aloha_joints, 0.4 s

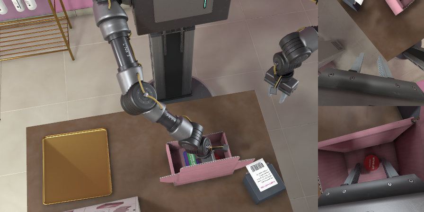R joints 70 -2 -117 55 -38 9 -118, 547 40 818, 0 37 -93, 100 1 0, 60. L joints 100 47 -114 131 -71 -13 -65, 425 301 1034, 13 0 -99, -81 -57 -11, 40. Torso joints 866. Base. Camera 1062 -228 2391, -45 5 -89, 19 98 -4
[1.749, 0.828, -1.992, 2.279, -1.247, -0.225, -1.127, 0.36, 1.226, -0.036, -2.050, 0.954, -0.665, 0.157, -2.061, 0.55, 0.866, 0.000, 0.000, 0.000]

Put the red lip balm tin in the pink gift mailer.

[1.750, 0.830, -1.991, 2.282, -1.247, -0.226, -1.126, 0.36, 1.367, 0.053, -1.973, 1.216, -0.768, 0.096, -1.945, 0.55, 0.866, 0.000, 0.000, 0.000]
